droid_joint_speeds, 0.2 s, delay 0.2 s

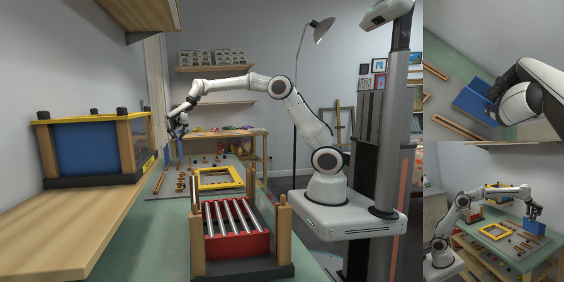R joints 33 26 65 3 69 -58, 698 -308 169, 0 0 -100, 100 -1 0, 0, tips 22 55 176, 33 75 178, 9 75 177, -14 61 80, -31 59 72. Torso joints 356. Base. Camera 599 813 342, -7 -98 -18, -100 8 -5

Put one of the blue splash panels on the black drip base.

[-0.10, -0.30, 0.21, 0.08, 0.24, -0.38, 1.00, 0.000, 0.000, 0.000, 0.000, 0.000, 0.000, 0.000, 0.000, 0.000, 0.000, 0.000, 0.000, 0.000, 0.000, 0.000, 0.000, 0.000, 0.000, 0.00]
